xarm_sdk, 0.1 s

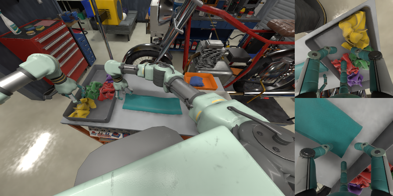R 568 -22 957, -5 -9 -99, 41 91 -10, 64, tips 0 -40 147, 34 19 147, -35 20 146. L 558 246 1050, 0 0 -100, 34 94 0, 42, tips 0 29 147, 25 -14 147, -25 -15 147. Base. Head -20 54. Camera 97 -23 1529, 55 -20 -81, -34 -94 0
right.set_servo_cartesian([568.5, -22.5, 956.8, -174.1, -0.2, 155.5])
right.set_gripper_position(380)
right.move_thumb(0.0, -40.0, 146.8)
right.move_index(34.4, 19.5, 147.0)
right.move_middle(-34.6, 19.6, 146.4)
left.set_servo_cartesian([558.0, 246.3, 1049.6, 180.0, 0.2, 159.8])
left.set_gripper_position(251)
left.move_thumb(0.0, 29.0, 146.6)
left.move_index(25.3, -14.3, 146.5)
left.move_middle(-24.7, -14.7, 146.7)
base.move(0.0, 0.0, 0.0)
head.move(-20.0, 54.0)

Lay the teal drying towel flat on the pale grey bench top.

right.set_servo_cartesian([572.0, -14.7, 925.5, -173.0, -0.2, 154.9])
right.set_gripper_position(379)
right.move_thumb(0.0, -40.1, 146.8)
right.move_index(34.8, 19.6, 147.0)
right.move_middle(-34.6, 19.6, 147.2)
left.set_gripper_position(249)
left.move_thumb(0.0, 28.8, 146.5)
left.move_index(25.9, -14.3, 147.0)
left.move_middle(-24.5, -14.7, 146.7)
